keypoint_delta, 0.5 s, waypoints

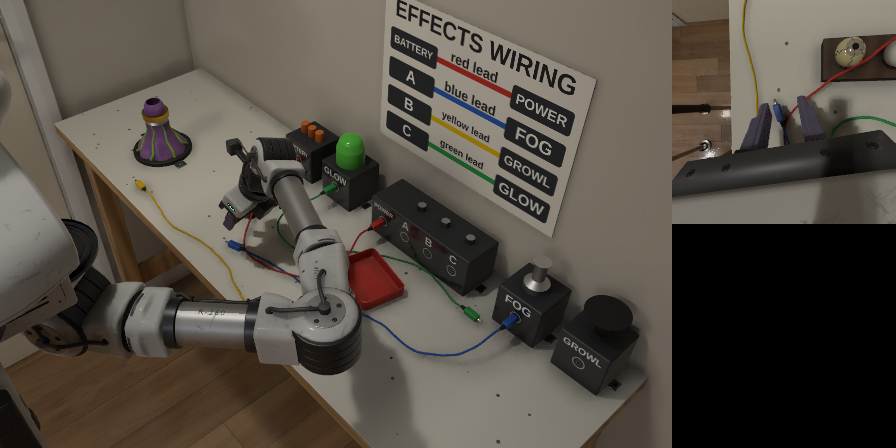R -196 854 974, -39 87 31, 62 0 79, 34. Base. Camera 923, 0 67 75, 100 1 0

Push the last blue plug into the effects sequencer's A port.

R497516489499500489484500488 B500500500
